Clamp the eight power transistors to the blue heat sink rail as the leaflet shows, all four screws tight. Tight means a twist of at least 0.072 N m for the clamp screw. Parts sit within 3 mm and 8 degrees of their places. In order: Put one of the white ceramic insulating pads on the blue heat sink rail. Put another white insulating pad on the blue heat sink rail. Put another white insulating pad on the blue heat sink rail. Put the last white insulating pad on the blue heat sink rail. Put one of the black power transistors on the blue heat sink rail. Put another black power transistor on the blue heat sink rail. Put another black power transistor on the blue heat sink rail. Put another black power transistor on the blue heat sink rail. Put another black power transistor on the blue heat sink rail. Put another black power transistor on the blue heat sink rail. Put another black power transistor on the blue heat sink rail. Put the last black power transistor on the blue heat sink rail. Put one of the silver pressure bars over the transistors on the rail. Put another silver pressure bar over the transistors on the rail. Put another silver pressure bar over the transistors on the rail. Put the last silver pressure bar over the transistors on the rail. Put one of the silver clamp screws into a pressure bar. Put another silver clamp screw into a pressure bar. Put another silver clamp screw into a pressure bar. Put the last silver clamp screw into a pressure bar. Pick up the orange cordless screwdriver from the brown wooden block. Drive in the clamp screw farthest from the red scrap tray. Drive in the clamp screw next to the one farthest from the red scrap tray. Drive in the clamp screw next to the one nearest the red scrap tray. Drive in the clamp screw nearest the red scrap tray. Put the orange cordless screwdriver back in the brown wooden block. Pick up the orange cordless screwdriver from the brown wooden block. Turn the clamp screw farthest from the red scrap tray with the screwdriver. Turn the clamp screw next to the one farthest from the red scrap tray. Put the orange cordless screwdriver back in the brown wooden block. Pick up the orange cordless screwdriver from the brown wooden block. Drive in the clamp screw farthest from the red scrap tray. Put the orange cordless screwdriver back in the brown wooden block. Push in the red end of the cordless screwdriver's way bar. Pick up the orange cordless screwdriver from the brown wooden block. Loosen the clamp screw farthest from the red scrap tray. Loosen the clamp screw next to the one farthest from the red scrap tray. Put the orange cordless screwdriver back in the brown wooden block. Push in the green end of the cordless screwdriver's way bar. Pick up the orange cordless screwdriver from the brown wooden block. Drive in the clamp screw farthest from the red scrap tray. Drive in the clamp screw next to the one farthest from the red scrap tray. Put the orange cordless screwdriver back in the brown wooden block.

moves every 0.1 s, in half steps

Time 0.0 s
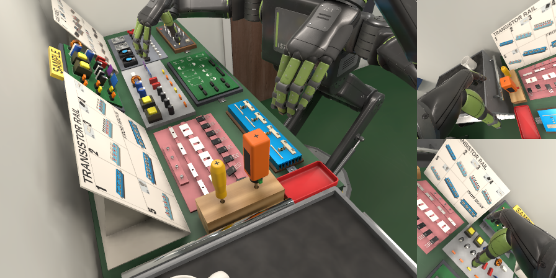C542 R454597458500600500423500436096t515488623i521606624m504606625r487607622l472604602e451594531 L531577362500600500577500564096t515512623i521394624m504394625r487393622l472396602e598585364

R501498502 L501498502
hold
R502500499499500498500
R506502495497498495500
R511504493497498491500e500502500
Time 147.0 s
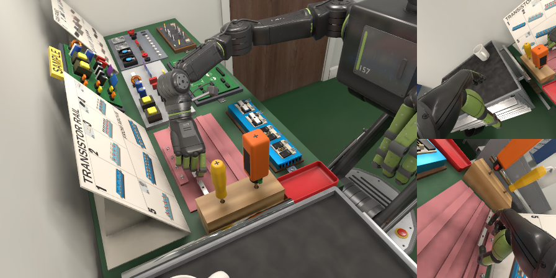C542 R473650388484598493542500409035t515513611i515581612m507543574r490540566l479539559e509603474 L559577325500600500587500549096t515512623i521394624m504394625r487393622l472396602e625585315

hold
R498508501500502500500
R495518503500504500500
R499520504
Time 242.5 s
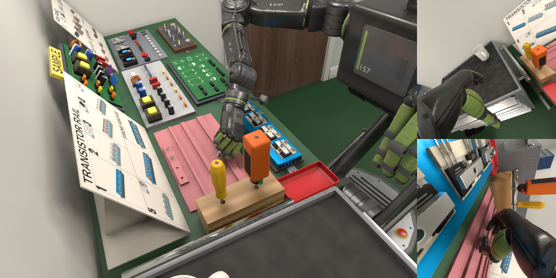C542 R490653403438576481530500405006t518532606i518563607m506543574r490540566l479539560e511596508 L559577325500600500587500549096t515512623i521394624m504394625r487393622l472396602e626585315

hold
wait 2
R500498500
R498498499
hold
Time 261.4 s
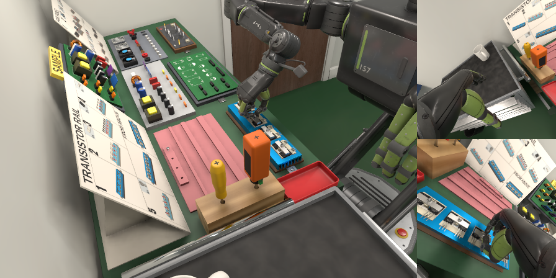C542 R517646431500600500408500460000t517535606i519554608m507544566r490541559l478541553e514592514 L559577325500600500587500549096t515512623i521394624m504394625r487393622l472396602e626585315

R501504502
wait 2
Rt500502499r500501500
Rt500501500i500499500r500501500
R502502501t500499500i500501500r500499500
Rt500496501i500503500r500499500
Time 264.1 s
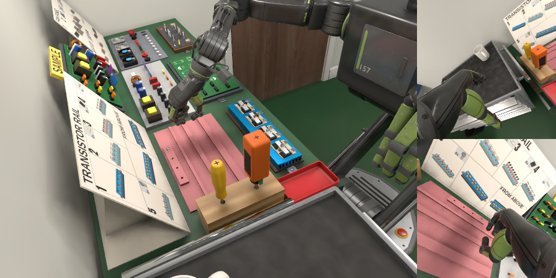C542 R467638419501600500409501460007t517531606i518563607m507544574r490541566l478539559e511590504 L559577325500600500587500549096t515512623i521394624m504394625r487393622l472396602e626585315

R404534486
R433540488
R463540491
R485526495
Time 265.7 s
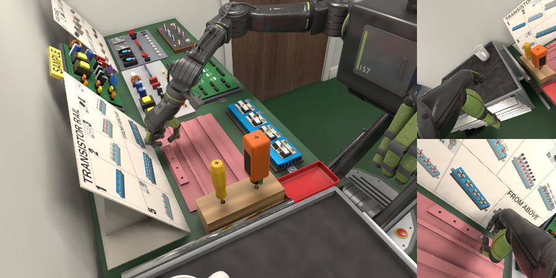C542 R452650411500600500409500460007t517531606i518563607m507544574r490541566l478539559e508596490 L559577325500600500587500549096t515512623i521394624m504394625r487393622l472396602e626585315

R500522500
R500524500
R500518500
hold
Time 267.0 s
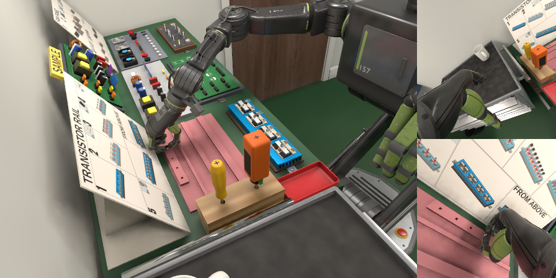C542 R452654410500600500408500460002t517532606i519554608m507544574r490541566l478539559e508598490 L559577325500600500587500549096t515512623i521394624m504394625r487393622l472396602e626585315

Rt501500500i500499500
Rt501504499i501498498m500500498r500500498l500500499
Rt500505500i500498500m500500501r500499500l501500500
Rt500501500i500500501
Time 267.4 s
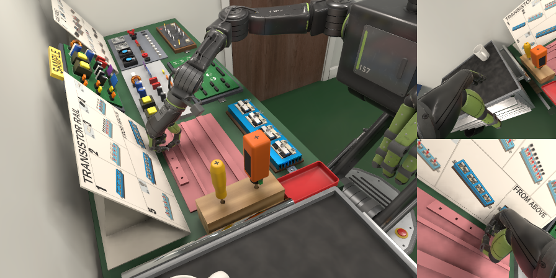C542 R452654410500600500408500460000t518534607i519553608m507543574r490540566l479539559e508598490 L559577325500600500587500549096t515512623i521394624m504394625r487393622l472396602e626585315

Rt500501499i500498499m499500500r500500499
Rt500502499i500497498m500500497r500500497l500500498
Rt500503499i501496498
Rm500500497r500500497l500500497
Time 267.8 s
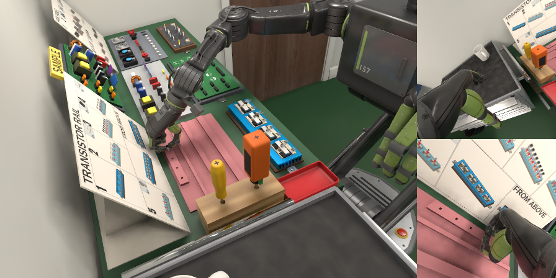C542 R452654410500600500408500460000t518534607i519553608m507543571r490540563l479539557e508598490 L559577325500600500587500549096t515512623i521394624m504394625r487393622l472396602e626585315

R502494501m500500497r500500497
R502484501m500500497l500501498
R505470504
R514456510m500500498r500501498l500501498e503474518
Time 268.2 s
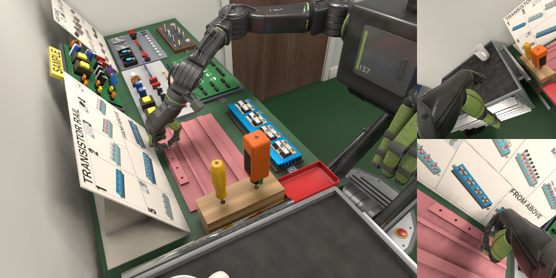C542 R453650411500600500409500460000t518534607i519553608m507544568r490540561l479540555e508597490 L559577325500600500587500549096t515512623i521394624m504394625r487393622l472396602e626585315

R528446523
R551446538
R567456547
R575462548
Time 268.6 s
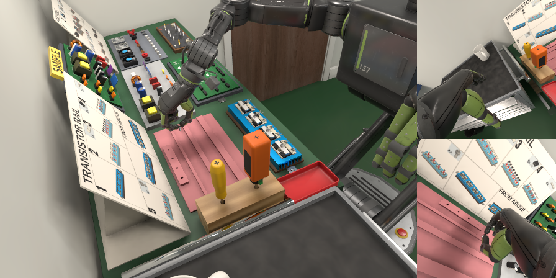C542 R467638420499600500408499460000t518534607i519553608m507544567r491541559l479540554e511590505 L559577325500600500587500549096t515512623i521394624m504394625r487393622l472396602e626585315

R582472548e517482562
R584482548
R582490552
R581496556
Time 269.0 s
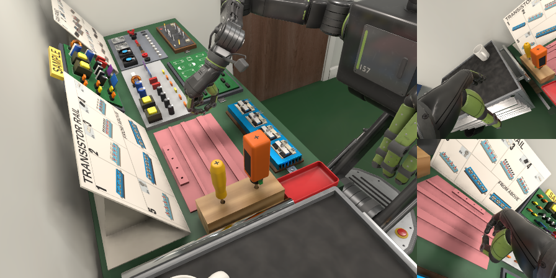C542 R485636431499600500408499460000t518534607i519553608m507544567r491541559l479540554e516589518 L559577325500600500587500549096t515512623i521394624m504394625r487393622l472396602e626585315

R580500553
R582504552
R585510551e526504552
R583516550e527504548
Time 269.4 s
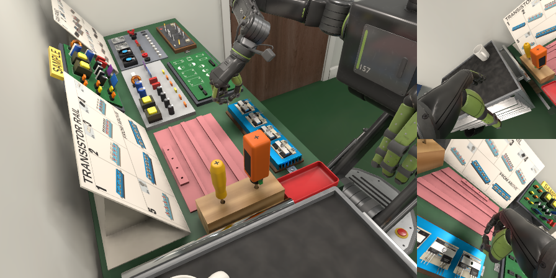C542 R500638441499600500408499460000t518534607i519553608m507544567r491541559l479540554e520590527 L559577325500600500587500549096t515512623i521394624m504394625r487393622l472396602e626585315

R572522545
R550528534
R529524521
R514512508
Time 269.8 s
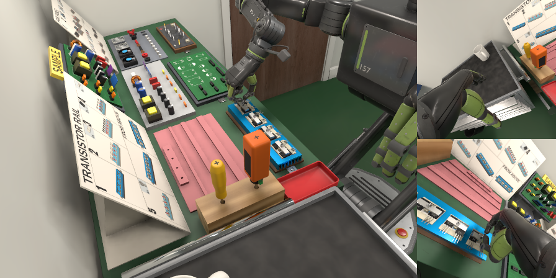C542 R510643447500600500408499460000t518534607i519553608m507544567r491541559l479540554e524593534 L559577325500600500587500549096t515512623i521394624m504394625r487393622l472396602e626585315

hold
hold
hold
R501498502
R501500504
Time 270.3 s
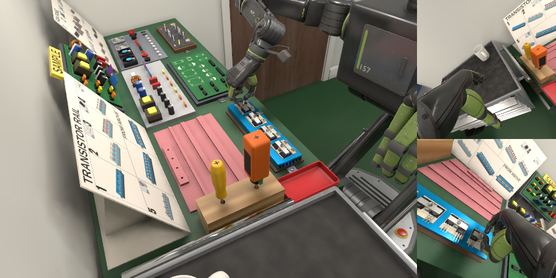C542 R510643447500600500408500460000t518534607i519553608m507544567r491541559l479540554e524593534 L559577325500600500587500549096t515512623i521394624m504394625r487393622l472396602e626585315

R501502504
R499504502
hold
hold
hold
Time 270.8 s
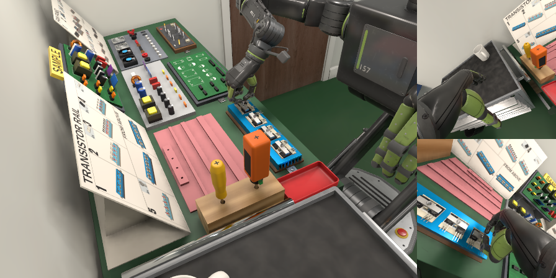C542 R510644448500600500408500460000t518534607i519553608m507544567r491541559l479540554e525594535 L559577325500600500587500549096t515512623i521394624m504394625r487393622l472396602e626585315

R502502501
R502506501
R502506501t501504498m500501499r499501500
hold
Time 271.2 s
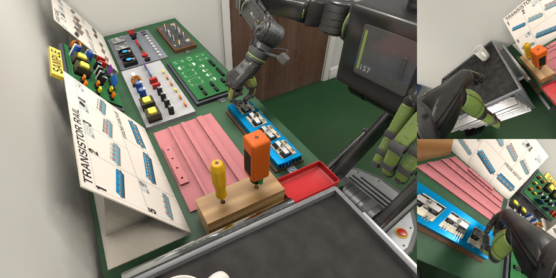C542 R510645448500600500409500460000t518534607i519553608m507544566r490541559l479540554e525594535 L559577325500600500587500549096t515512623i521394624m504394625r487393622l472396602e626585315

R502498501
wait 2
R502498501
R504498501
hold
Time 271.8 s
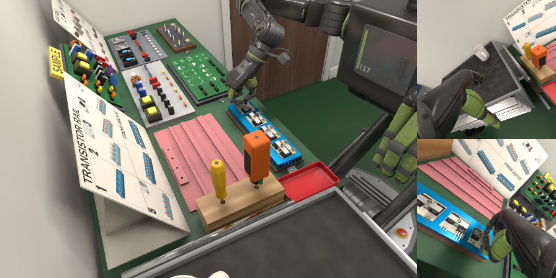C542 R510645448500600500409500460000t518534607i519553608m507545566r490541559l478540554e525594535 L559577325500600500587500549096t515512623i521394624m504394625r487393622l472396602e626585315

hold
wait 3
R502500501
R502502501
R502504501
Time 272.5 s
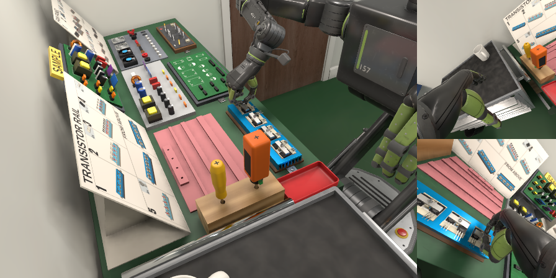C542 R510646448500600500408500460000t518534607i519553608m507545566r490541559l478540554e525594535 L559577325500600500587500549096t515512623i521394624m504394625r487393622l472396602e626585315

R502504499
R502504499
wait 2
Rt500503499i500497498
Rt500501500i500499500
Rt500499500i500501500
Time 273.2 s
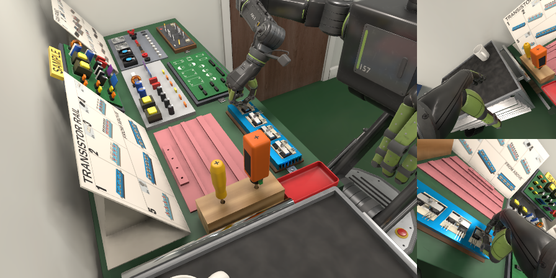C542 R510646447500600500408500460000t518534607i519553609m507545566r490541559l478540554e524595534 L559577325500600500587500549096t515512623i521394624m504394625r487393622l472396602e626585315

Rt500496501i500503500
Rt501494501i500505500
Rt500496500i499509500m500499504r500500502l500500502
Rt500500499m500499505
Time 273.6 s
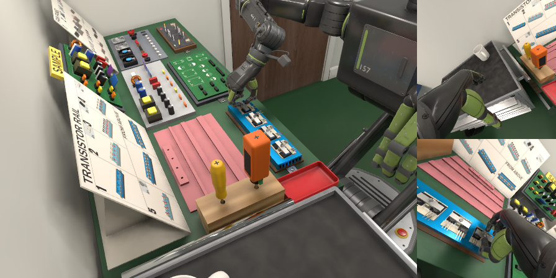C542 R510647447500600500409500460008t518529607i519561608m507544568r490541560l478540555e524595534 L559577325500600500587500549096t515512623i521394624m504394625r487393622l472396602e626585315

Ri499504499m500500506
Rm500500504r500500502l500500502
R501496502t500501500
R501492502r500500502l500500502
